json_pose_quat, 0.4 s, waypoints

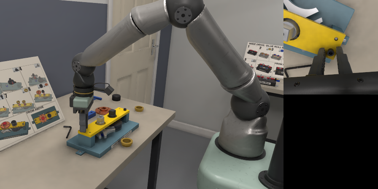R 547 193 946, -1 1 -100, -43 90 2, 20. Camera 52 833 1360, 38 -86 -33, -90 -43 8
{"arm": {"position": [0.547, 0.193, 0.946], "rotation": [0.004, 0.221, -0.975, -0.008], "gripper": 0.020}}

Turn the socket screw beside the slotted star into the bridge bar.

{"arm": {"rotation": [0.005, 0.645, -0.764, -0.008]}}
